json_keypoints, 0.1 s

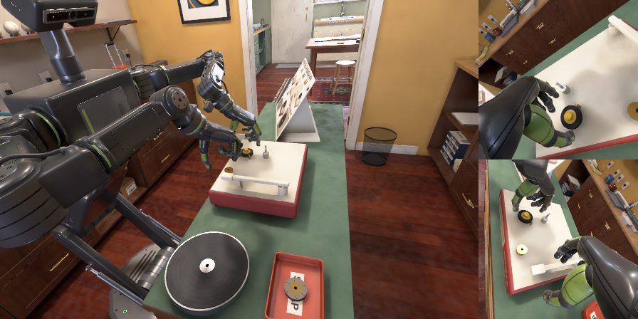R 432 12 1016, 0 0 -100, 64 77 0, 60, tips 14 10 124, 24 84 125, 6 84 125, -10 40 66, -21 39 60. L 435 214 959, 0 0 -100, -99 -17 0, 54, tips 17 -8 125, 17 -92 126, 4 -62 115, -11 -48 105, -20 -38 85. Base. Camera 691 -486 1377, -32 77 -55, 94 32 -9
{"right": {"points": [432.8, 11.6, 1135.8, 406.9, -19.1, 1015.9, 457.7, 42.2, 1015.7], "thumb": [14.5, 9.5, 124.3], "index": [24.0, 84.1, 125.2], "middle": [6.0, 84.3, 125.3], "ring": [-9.5, 40.4, 65.6], "little": [-21.0, 38.8, 59.7]}, "left": {"points": [434.6, 213.8, 1079.5, 398.5, 208.0, 959.4, 471.1, 220.7, 959.5], "thumb": [16.8, -8.1, 124.7], "index": [17.4, -91.7, 126.2], "middle": [3.5, -62.1, 115.0], "ring": [-11.3, -48.4, 104.6], "little": [-20.3, -38.3, 84.8]}, "base": [0.0, 0.0, 0.000]}

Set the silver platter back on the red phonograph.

{"right": {"points": [432.9, 11.7, 1135.8, 406.9, -19.0, 1015.9, 457.7, 42.3, 1015.6], "thumb": [14.5, 9.6, 124.3], "middle": [6.0, 84.4, 125.3], "little": [-20.8, 38.8, 59.7]}, "left": {"points": [434.6, 213.8, 1079.6, 377.6, 204.3, 959.5, 491.9, 224.3, 959.7], "thumb": [16.5, 10.2, 123.5], "index": [20.1, -104.0, 124.7], "middle": [3.9, -103.5, 125.0], "ring": [-12.7, -105.2, 121.8], "little": [-29.4, -101.7, 104.1]}, "base": [0.1, 0.0, 0.000]}
